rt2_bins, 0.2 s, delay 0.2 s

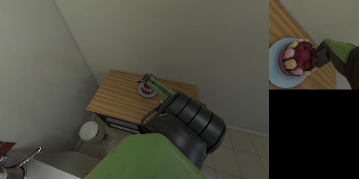R 391 -553 985, -27 -17 -95, 52 -85 0, 8, tips 15 31 125, 15 64 126, 6 43 74, -10 40 66. Base. Camera 103 -50 1689, 42 -39 -82, -68 -73 0

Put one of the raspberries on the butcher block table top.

0 128 128 128 128 128 128 255 129 129 127 129 127 126 128 127 125 128 128 127 128 128 128
